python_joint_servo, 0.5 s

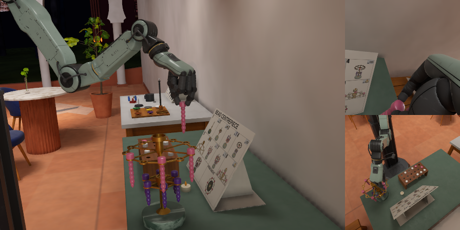R joints 33 28 96 -8 -87 10, 624 -368 383, 1 -1 -100, 70 -72 2, 8, tips 21 37 148, 21 75 149, 8 53 78, -13 51 69. Torso joints 819. Camera 400 -1418 594, 17 96 -23, 98 -19 -5
arm.servo_j([0.581, 0.487, 1.674, -0.135, -1.512, 0.181])
arm.gripper.move(0.008)
arm.move_thumb(0.021, 0.037, 0.148)
arm.move_index(0.021, 0.075, 0.149)
arm.move_middle(0.008, 0.053, 0.078)
arm.move_ring(-0.013, 0.051, 0.069)
torso.move(0.819)

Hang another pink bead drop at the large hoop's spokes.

arm.servo_j([0.616, 0.496, 1.599, -0.117, -1.434, 0.160])
arm.gripper.move(0.000)
arm.move_thumb(0.021, 0.042, 0.147)
arm.move_index(0.022, 0.071, 0.148)
arm.move_middle(0.008, 0.053, 0.079)
